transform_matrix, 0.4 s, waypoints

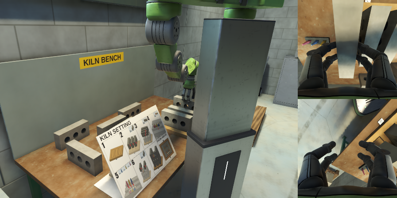R 274 -411 181, 0 0 -100, 31 95 0, 57, tips 19 -36 146, 18 37 146, -18 36 147, -18 -37 146. L 440 -223 177, 0 1 -100, -52 85 1, 43, tips 18 28 146, 18 -31 146, -18 -31 146, -18 28 146. Base. Camera -663 587 681, 85 -39 -35, -40 -91 3
right matrix: -0.950 0.313 0.005 0.274 0.313 0.950 0.002 -0.411 -0.004 0.004 -1.000 0.181; gripper: 0.057; thumb: 0.019 -0.036 0.146; index: 0.018 0.037 0.146; middle: -0.018 0.036 0.147; ring: -0.018 -0.037 0.146
left matrix: -0.855 -0.519 -0.003 0.440 -0.519 0.855 0.008 -0.223 -0.002 0.008 -1.000 0.177; gripper: 0.043; thumb: 0.018 0.028 0.146; index: 0.018 -0.031 0.146; middle: -0.018 -0.031 0.146; ring: -0.018 0.028 0.146
base: 0.000 0.000 0.000

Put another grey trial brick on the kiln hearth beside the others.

right matrix: -0.950 0.313 0.007 0.274 0.313 0.950 0.003 -0.412 -0.006 0.005 -1.000 0.167
left matrix: -0.855 -0.519 0.000 0.441 -0.519 0.855 0.006 -0.224 -0.003 0.005 -1.000 0.169; gripper: 0.028; thumb: 0.018 -0.004 0.132; index: 0.018 0.017 0.123; middle: -0.018 0.017 0.123; ring: -0.018 -0.017 0.122
